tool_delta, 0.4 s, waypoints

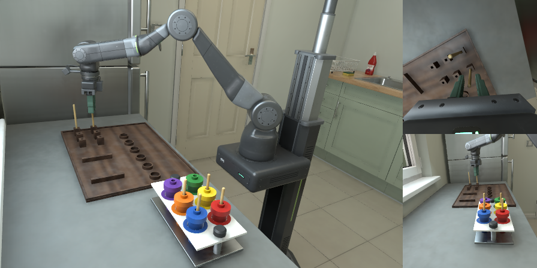R -399 408 1134, 0 100 0, -15 0 99, 26. Base. Camera 523, 4 39 92, 100 -9 0

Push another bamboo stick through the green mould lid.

R500500500500500500474 B500500500
